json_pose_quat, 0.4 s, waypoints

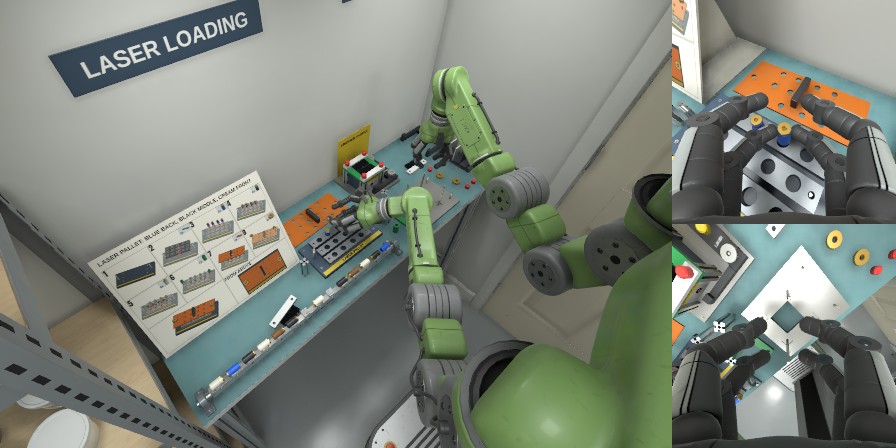R 595 -358 165, 4 -4 -100, -66 -75 0, 30, tips 19 -23 146, 18 23 146, -18 23 146, -18 -23 146. L 668 -57 64, 72 47 -51, 54 -84 -1, 30, tips 18 23 147, 18 -23 146, -18 -13 148, -18 15 148. Base. Camera 151 381 874, 48 -40 -78, -64 -77 0
{"right": {"position": [0.595, -0.358, 0.165], "rotation": [0.010, 0.935, -0.354, 0.026], "gripper": 0.030, "thumb": [0.019, -0.023, 0.146], "index": [0.018, 0.023, 0.146], "middle": [-0.018, 0.023, 0.146], "ring": [-0.018, -0.023, 0.146]}, "left": {"position": [0.668, -0.057, 0.064], "rotation": [0.143, -0.834, -0.241, -0.475], "gripper": 0.030, "thumb": [0.018, 0.023, 0.147], "index": [0.018, -0.023, 0.146], "middle": [-0.018, -0.013, 0.148], "ring": [-0.018, 0.015, 0.148]}, "base": [0.000, 0.000, 0.000]}

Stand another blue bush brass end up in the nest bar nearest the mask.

{"right": {"index": [0.018, 0.022, 0.147], "middle": [-0.018, 0.023, 0.147], "ring": [-0.018, -0.023, 0.147]}, "left": {"position": [0.668, -0.056, 0.064], "rotation": [0.144, -0.830, -0.240, -0.483], "middle": [-0.018, -0.007, 0.146], "ring": [-0.018, 0.008, 0.146]}}
